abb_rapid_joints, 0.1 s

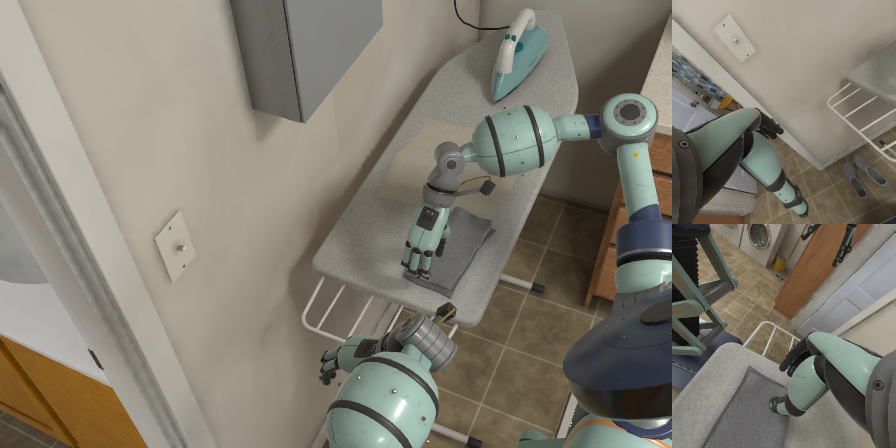R joints -42 116 40 107 134 -60 -61, 460 -301 942, 0 -10 -100, 12 99 -10, 42, tips 15 18 124, 21 75 126, 4 75 125, -12 76 122. L joints 122 32 -90 126 -95 90 -85, 426 52 1061, 0 0 -100, -100 0 0, 96, tips 15 12 123, 21 -106 124, 4 -106 125, -13 -107 122. Torso joints 303. Camera 117 577 2097, 36 -57 -74, -89 -45 -8
T_ROB_R: MoveAbsJ [-42.1,115.7,39.6,107.1,133.6,-60.3,-60.5], vmax, fine, tool0;
T_ROB_R: g_MoveTo 41.9;
T_ROB_R: Set_thumb [15.0,18.4,124.3];
T_ROB_R: Set_index [21.1,75.3,125.7];
T_ROB_R: Set_middle [3.9,75.2,125.3];
T_ROB_R: Set_ring [-12.2,75.7,121.5];
T_ROB_L: MoveAbsJ [122.5,31.7,-90.1,126.4,-95.3,90.4,-85.4], vmax, fine, tool0;
T_ROB_L: g_MoveTo 96.0;
T_ROB_L: Set_thumb [15.0,12.0,123.1];
T_ROB_L: Set_index [21.1,-105.6,124.2];
T_ROB_L: Set_middle [4.0,-106.2,125.3];
T_ROB_L: Set_ring [-12.6,-106.9,121.5];
Set_torso [302.8];

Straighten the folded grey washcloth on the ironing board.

T_ROB_R: MoveAbsJ [-44.7,116.0,38.9,107.8,132.5,-57.1,-61.3], vmax, fine, tool0;
T_ROB_R: g_MoveTo 42.0;
T_ROB_R: Set_thumb [14.7,17.7,124.2];
T_ROB_R: Set_index [21.2,75.2,124.9];
T_ROB_R: Set_middle [3.8,75.2,125.1];
